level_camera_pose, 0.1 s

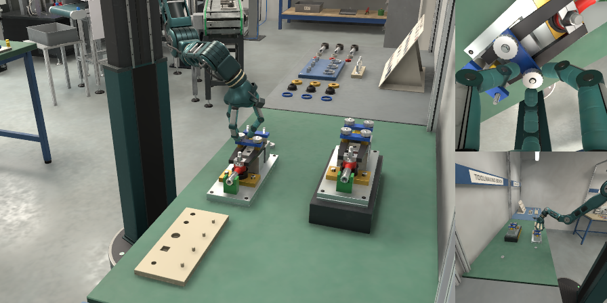R 30 568 1314, -1 100 -1, -100 -1 -6, 33, tips 0 -25 152, 21 12 152, -22 13 152. Base. Camera 699, -1 43 90, 100 2 0
R507642579499600499400499494033t500500500i500500500m500500500 B500500500

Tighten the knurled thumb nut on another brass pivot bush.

R507642579500600500413500451033i499500500
